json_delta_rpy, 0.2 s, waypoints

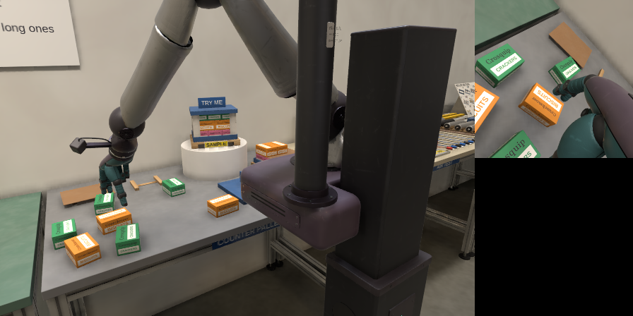R 409 400 957, 0 0 -100, 98 20 0, 96, tips 15 -12 123, 24 106 124, 6 106 126, -10 40 66, -22 39 59. Base. Camera -392 490 1275, 82 -49 -29, -52 -86 -3

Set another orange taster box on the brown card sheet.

{"arm": {"position": {"x": -18.9, "y": 88.4, "z": -22.4}, "rotation": {"roll": 0.4, "pitch": -0.2, "yaw": -2.1}, "thumb": {"thumb_x": 0.0, "thumb_y": -0.1, "thumb_z": 0.0}, "index": {"index_x": -0.1, "index_y": 0.1, "index_z": 0.3}, "middle": {"middle_x": 0.0, "middle_y": 0.1, "middle_z": 0.0}, "ring": {"ring_x": 0.0, "ring_y": 0.0, "ring_z": 0.1}, "little": {"little_x": 0.5, "little_y": -0.1, "little_z": 0.3}}, "base": {"forward": -0.1, "left": -0.3, "turn_left": 0.0}}
